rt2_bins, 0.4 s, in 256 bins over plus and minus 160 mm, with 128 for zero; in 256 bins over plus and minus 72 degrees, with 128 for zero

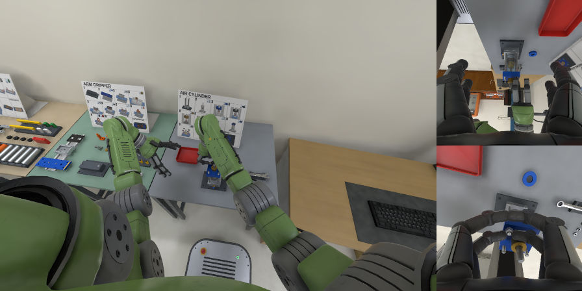R 500 110 152, 0 0 -100, 25 -97 0, 0, tips 18 -6 129, 18 4 129, -18 11 131, -18 -12 130. L 449 281 201, 0 -65 -76, 100 0 0, 126, tips 18 74 147, 18 -74 147, -18 -74 147, -18 74 147. Base. Camera 106 12 839, 58 8 -81, 14 -99 0

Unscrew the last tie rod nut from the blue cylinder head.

0 122 136 129 128 128 198 254 128 128 128 128 128 128 128 128 128 128 128 128 128 128 128 128 128 128 0 128 128 128 128 128 128 128 128 128 128 128 128 128 128 128
